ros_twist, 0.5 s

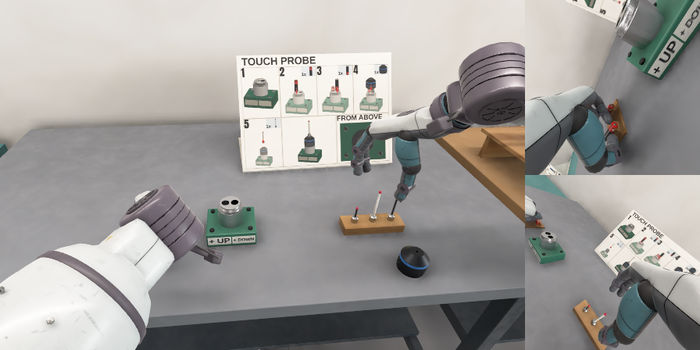R 641 -222 975, 0 0 -100, 100 5 0, 77, tips 22 9 153, 34 107 155, 9 107 154. L 802 244 863, 32 48 -82, -92 37 -14, 12, tips 24 -35 133, 26 -81 135, 9 -54 92. Camera 298 224 1343, 72 -38 -58, -46 -89 1

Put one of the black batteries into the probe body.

right_twist: {linear: {x: 0.000, y: 0.000, z: 0.000}, angular: {x: 0.00, y: 0.00, z: 0.00}}
right_gripper: {position: 0.077}
right_thumb: {thumb_x: 0.000, thumb_y: 0.000, thumb_z: 0.000}
right_index: {index_x: 0.000, index_y: 0.000, index_z: 0.000}
right_middle: {middle_x: 0.000, middle_y: 0.000, middle_z: 0.000}
left_twist: {linear: {x: 0.000, y: 0.000, z: 0.000}, angular: {x: 0.00, y: 0.00, z: 0.00}}
left_gripper: {position: 0.003}
left_thumb: {thumb_x: 0.000, thumb_y: -0.010, thumb_z: 0.000}
left_index: {index_x: 0.002, index_y: 0.020, index_z: 0.000}
left_middle: {middle_x: 0.000, middle_y: 0.000, middle_z: 0.000}
